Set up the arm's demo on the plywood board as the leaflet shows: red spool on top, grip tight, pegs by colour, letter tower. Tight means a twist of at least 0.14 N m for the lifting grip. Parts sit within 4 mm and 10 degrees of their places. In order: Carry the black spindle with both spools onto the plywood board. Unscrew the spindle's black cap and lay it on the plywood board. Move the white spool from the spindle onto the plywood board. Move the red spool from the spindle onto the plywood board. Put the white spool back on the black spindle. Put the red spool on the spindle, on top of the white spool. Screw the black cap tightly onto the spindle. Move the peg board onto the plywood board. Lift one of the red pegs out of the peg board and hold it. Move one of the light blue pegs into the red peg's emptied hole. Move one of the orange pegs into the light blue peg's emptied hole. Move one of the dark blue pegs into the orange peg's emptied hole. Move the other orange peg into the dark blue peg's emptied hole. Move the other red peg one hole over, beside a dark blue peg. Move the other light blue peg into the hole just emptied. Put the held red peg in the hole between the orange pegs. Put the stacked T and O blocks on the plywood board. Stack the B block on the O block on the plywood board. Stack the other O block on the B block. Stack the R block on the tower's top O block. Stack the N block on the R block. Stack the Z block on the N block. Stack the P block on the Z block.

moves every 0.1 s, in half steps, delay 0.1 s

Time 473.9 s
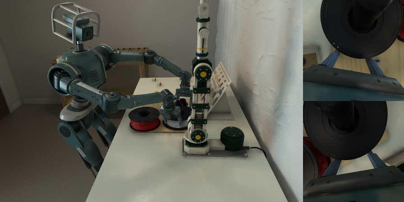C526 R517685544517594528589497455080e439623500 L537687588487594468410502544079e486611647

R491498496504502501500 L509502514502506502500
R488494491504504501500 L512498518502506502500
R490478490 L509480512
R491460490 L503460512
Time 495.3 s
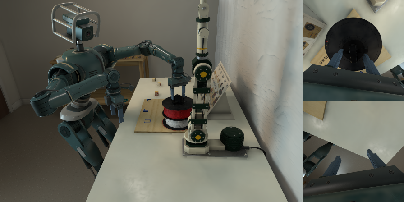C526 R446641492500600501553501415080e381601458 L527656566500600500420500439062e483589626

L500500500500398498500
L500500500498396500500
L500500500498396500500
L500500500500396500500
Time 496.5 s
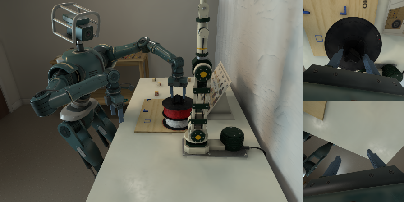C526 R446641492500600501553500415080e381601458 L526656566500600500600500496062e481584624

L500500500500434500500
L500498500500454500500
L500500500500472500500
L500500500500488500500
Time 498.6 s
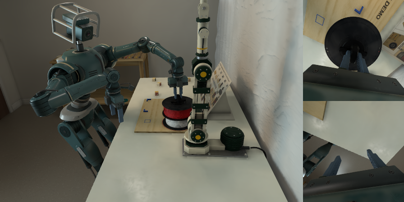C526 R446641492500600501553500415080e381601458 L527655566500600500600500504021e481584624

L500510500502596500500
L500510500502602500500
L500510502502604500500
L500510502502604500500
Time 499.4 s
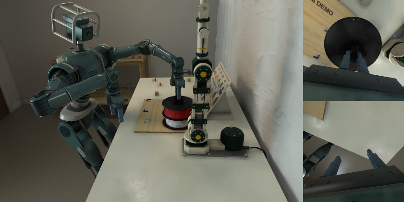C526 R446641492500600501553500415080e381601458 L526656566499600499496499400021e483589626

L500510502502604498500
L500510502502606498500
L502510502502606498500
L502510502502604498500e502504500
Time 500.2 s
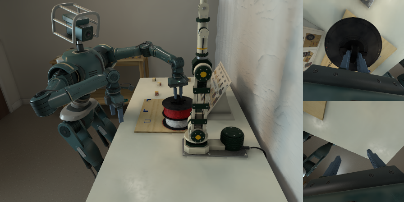C526 R446641492500600501553500415080e381601458 L526656566500600500400500506021e483592627

L502510502500606498500
L502510502500606500500
L502510500502604498500
L500510500502606498500
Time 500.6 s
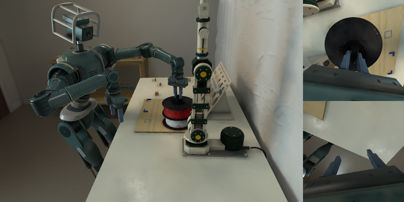C526 R446641492500600501553500415080e381601458 L526656566500600500435500576021e484594627

L502510502500606500500
L502510502500604500500
L500510500500606498500e503502503
L500510500500604498500
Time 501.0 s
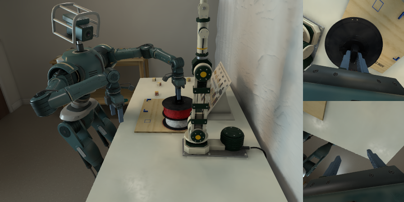C526 R446641492500600501553500415080e381601458 L526656566500600500509500600021e484594628

L502510500502598500500
L502510500502584500500
L500510502500568500500
L500510502500546500500
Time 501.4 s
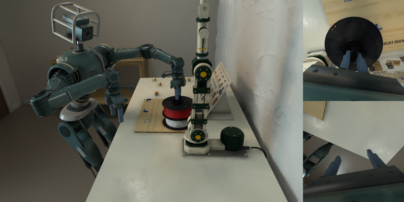C526 R446641492500600501553500415080e381601458 L526656566500600500559500581021e484595628

L500508500500528500500
L500508500500514500500
hold
hold
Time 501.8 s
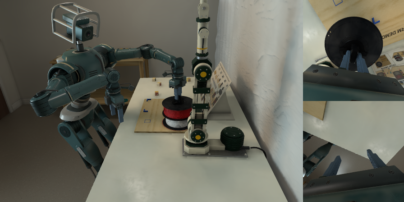C526 R446641492500600501553500415080e381601458 L526656566500600500569500573021e484596628

L500506502500500500540
L500504502500500500540
L500498500500500498535
L500494500500498498500
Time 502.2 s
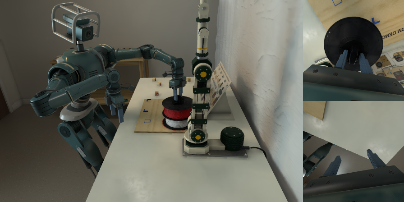C526 R446641492500600501553501415080e381601458 L526657566500600500569500572045e484596628

L500496500500488500500
L500498500500476500500
L500500500500460500500
L500500500500442500500
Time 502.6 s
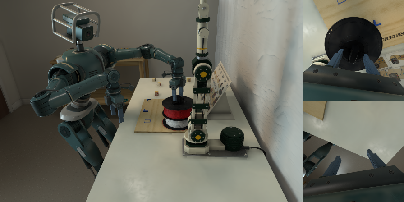C526 R446641492500600501553500415080e381601458 L526656566500600500554500584062e484595628

L500500500498426500500
L500500500498414500500
L500500500500406500500
L500500500500404500500e498492498
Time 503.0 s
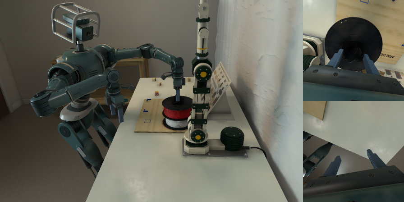C526 R446641492500600501553500415080e381601458 L526656566500600500494500600062e484595628

L500500500498404500500
L500500500498404500500
L500500500500402500500
L500500500500404500500
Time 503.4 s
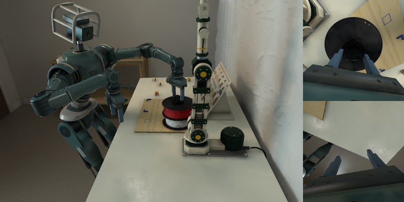C526 R446641492500600501553500415080e381601458 L526656566500600500422500563062e484593628

L500500500500404500500
L500500500500404500500e496488499
L500500500498402498500
L500500500498404498500
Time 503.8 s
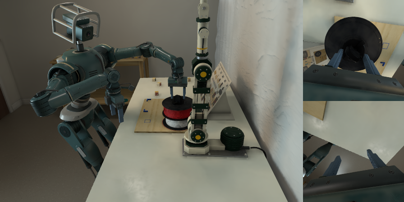C526 R446641492500600501553500415080e381601458 L526656566500600500400500503062e484591628

L500500500500410500500
L500500500500416500500
L500500500500428500500
L500500500498444500500
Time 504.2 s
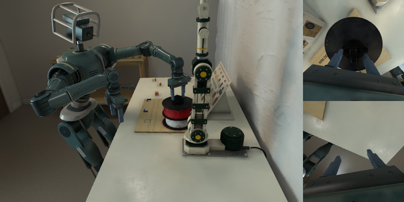C526 R446641492500600501553500415080e381601458 L526656566500600500421500439062e483591627

L500500498498462500500
L500500500500478500500
L500500500500490500500
hold
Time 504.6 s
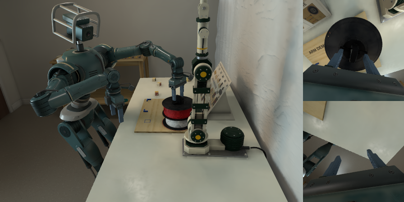C526 R446641492500600501553500415080e381601458 L526656566500600500431500428062e483590627

hold
L500500500502500500460
L500500500502500500460
L500500500500500500460
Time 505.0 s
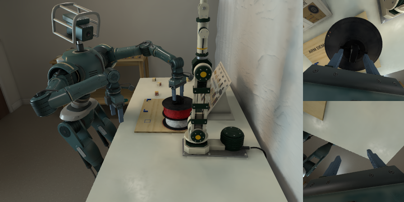C526 R446641492500600501553500415080e381601458 L526656566500600501431500428052e483590627

L500500500500500500460
L500500500500500500460
L500502500500500500466
hold
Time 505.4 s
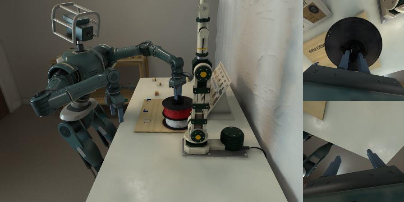C526 R446641492500600501553500415080e381601458 L526656566500600500431500428022e483590627

hold
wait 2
L500502500500502500500
L500506500500506500500
L500510500500514500500
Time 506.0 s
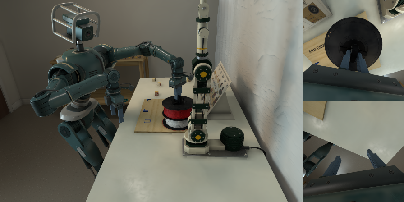C526 R446641492500600501553500415080e381601458 L526656566500600500430500428021e483590627

L500512500500532500500
L500512500500550500500
L500514500500568500500
L500516500500580500500
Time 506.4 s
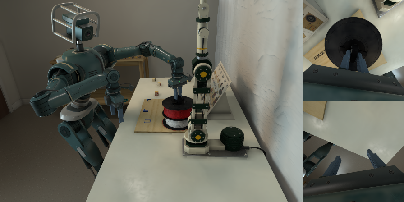C526 R446641492500600501553500415080e381601458 L526656566500600500409500458021e483591628

L500518500502584500500
L500520500502584502500
L500522500502586502500e500508498
L500524500502586500500
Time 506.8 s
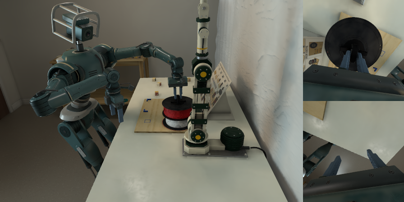C526 R445641492500600501553500415080e381601458 L526656566500600500402500520021e484592628

L500524500502586500500
L500526500502584500500
L500528500502578500500
L500528500502570500500
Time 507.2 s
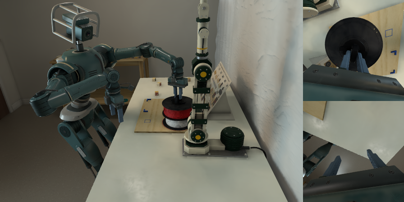C526 R445641492500600501553500415080e381601458 L526656566500600499432500574021e484593628

L500528502502562500500
L500528502502556500500
L500528502504554499500
L500528502503554497500
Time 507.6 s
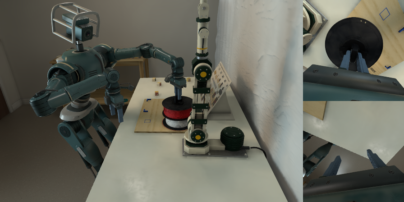C526 R445641492500600501553500415080e381601458 L526656566499600499469500595021e484594628

L500528502502552498500
L500528502502550498500
L500530502502542500500
L500528502502530500500
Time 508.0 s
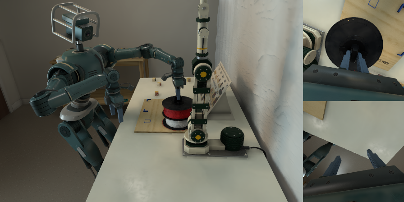C526 R445641492500600501553500415080e381601458 L526656566500600499500501600021e484595628

L500528502502518498500
hold
hold
R510500498498488498500 L500522502502502500535
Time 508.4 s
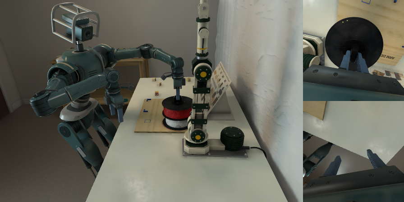C526 R445641492500600501553500415080e381601458 L526656566500600499510501599021e484595628

R516498496498472498500 L500514502
R522496497499454496500 L502502500
R524494497499440494500e506492501 L502478500
R523494495496434493500 L500468500
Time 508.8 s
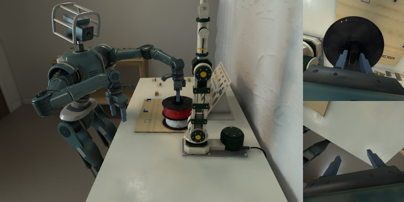C526 R450640491504600500577497437080e383600458 L526656566500600500511500599050e484595628

R528494496496430493500 L500462502
R530496495496430493500 L502460510500492502500
R528494496496430493500 L506464525499482504500
R528494498498428492500 L512480553494464508500
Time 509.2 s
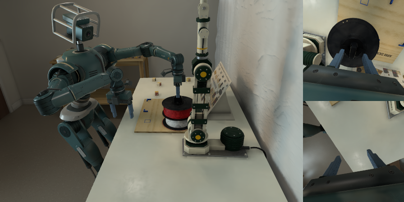C526 R456639490510600500598490485080e385600458 L527648569498600500504500600056e484591630

R528494498498430492500 L517494576492446512500
R526494498501430494500 L523500591491436514500e504494581
R527494500505430493500 L521500592491434514500e501500584
R527494500506430492500 L521498592491434516500e497506579
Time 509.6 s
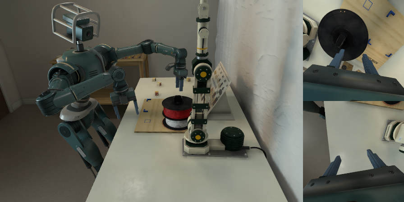C526 R462637490514599508591484538080e387601459 L531647588491599491459505591056e485590648

R525496501507430494500 L523500591491434516500
R524496499505430495500 L525500593491434514500
R524494499505432495500 L525500591491436514500
R522494499505434495500e528494508 L525500591491434512500
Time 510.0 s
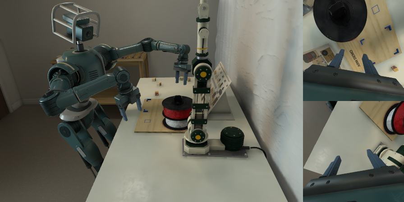C526 R467636490513598518564479574080e392602460 L536647605488597480423503564056e483592664

R520496499505440495500 L527500590488434511500
R514494499503456495500 L527500590485434507500
R508498500502472498500 L529500590484434504500
R504500499 L531500589484436502500e464504568
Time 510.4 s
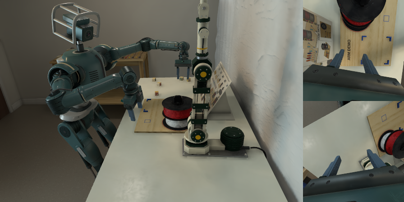C526 R471635489507597525528474592080e396601461 L542647628497593464401501511056e476595681

R502500500500496500500 L531502591484434502500
L532506593485434497500
L533510593486434493500
L534510595484434493500
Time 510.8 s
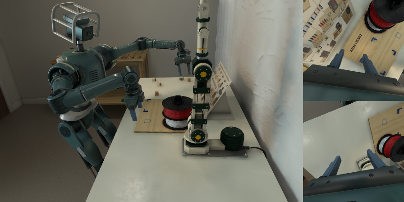C526 R471635489507597525526474593080e397601461 L549647646516589457406501467056e467597695

L534510595486434493500
L534512597490434490500
L535512599491436488500
L534512603494434485500
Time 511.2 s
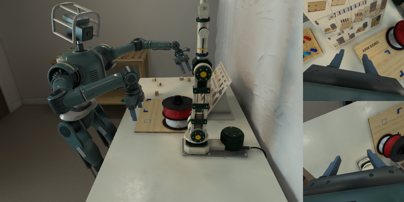C526 R471635489507597525526474593080e397601461 L556650668543583464434502425056e458600703

L531512602496434482500
L531512602496434482500e479502515
L530512606496432484500e491498506
L530510606498432484500e500500500
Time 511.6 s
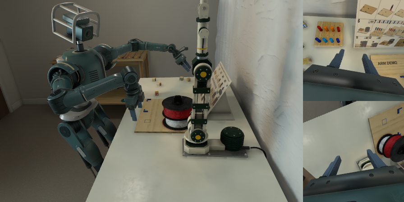C526 R471635489507597525526474593080e397601461 L563653691565575490480504402056e454601707

L528510604498434484500e510500491
L525510599498438484500
L522508589498444484500
L515506564500458490500
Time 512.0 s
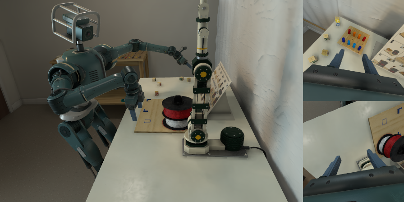C526 R471635489507597525526474593080e397601461 L569655713571567522527502404056e457601704

L509504541499474494500
L504502520500488498500
hold
hold
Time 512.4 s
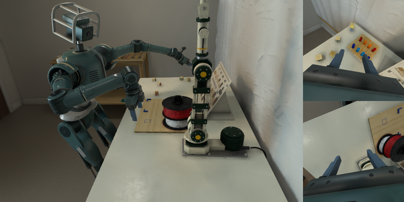C526 R471635489507597525526474593080e397601461 L570655721569564533543500410056e459602703

hold
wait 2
B498502498
B495505496
B492508493
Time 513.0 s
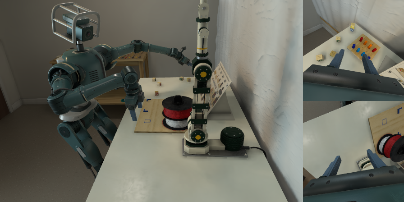C526 R470635490507597525527474593080e395601462 L570655721569564533543500410056e459602703

B490512490
B487515487
B483518484
B480521481
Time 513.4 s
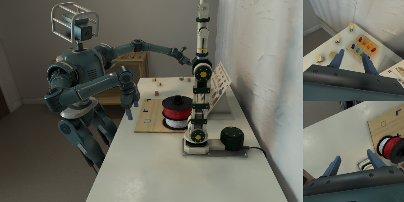C526 R462635494508597525531474592080e387601469 L572656721570565530539500408056e460602708

B478524479
B476528477
B474530475
B472532473
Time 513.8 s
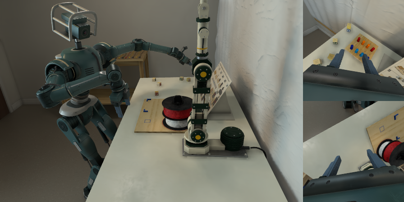C526 R451635502510597524536474590080e372601484 L574655722572564526534500406056e462602717

B471533472
B469535470
B468536469
B467538467
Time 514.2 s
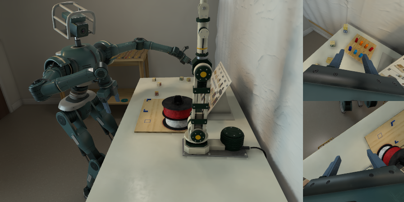C526 R433635516512597523545474585080e354601504 L577656723574564518524500403056e465602727

B467539467
B466539467
B465540467
B466539467
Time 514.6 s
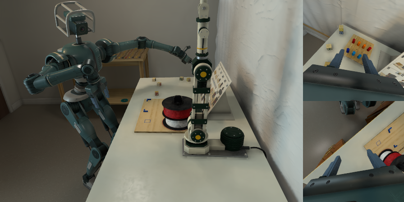C526 R416635533514597522554474580080e336601529 L581655723576564511514500401056e470602739

L500500500 B467538467
B468537468
B468537468
B469536470
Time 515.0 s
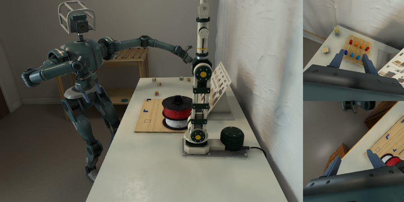C526 R403635548516597520560474575080e322601554 L585655723576564504505500400056e476602750

B470534471
B472531473
B474529475
B476527477
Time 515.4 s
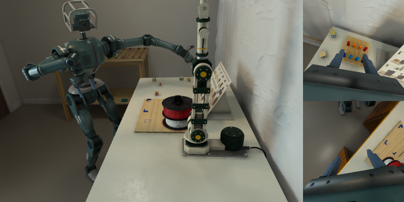C526 R392635564518597519567474570080e312601576 L588655722576564497496500400056e482602759

B478524479
B481521482
B484518485
B487515487
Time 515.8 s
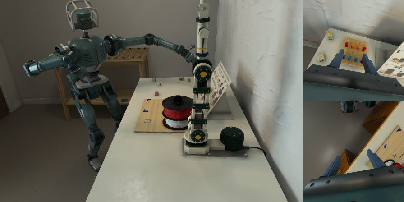C526 R384635576519597517571474566080e306601592 L590655722576564492490500401056e486602765

B489512490
B492508493
B496505496
hold
